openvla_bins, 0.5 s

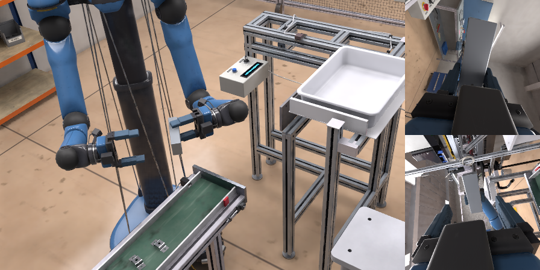R -204 36 1543, 99 -16 4, 11 79 61, 94. L -87 -11 1584, -92 31 -24, -11 -79 -61, 50. Camera 1276, -11 -79 -61

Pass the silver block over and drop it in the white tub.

123 128 128 128 128 128 255 131 131 126 128 129 124 110
